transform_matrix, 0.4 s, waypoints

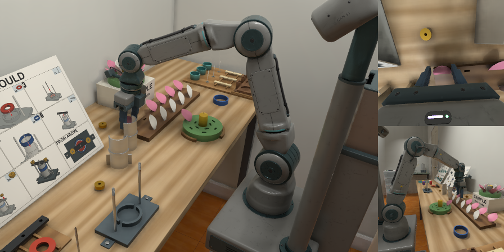R 530 125 36, 9 1 -100, 7 -100 0, 51. Camera -120 901 649, 41 -75 -52, -86 -51 6
matrix: 0.993 0.075 0.090 0.530 0.074 -0.997 0.007 0.125 0.091 0.000 -0.996 0.036; gripper: 0.051

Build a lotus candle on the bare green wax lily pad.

matrix: 0.993 0.075 0.091 0.530 0.075 -0.997 0.008 0.123 0.091 -0.001 -0.996 0.036; gripper: 0.047
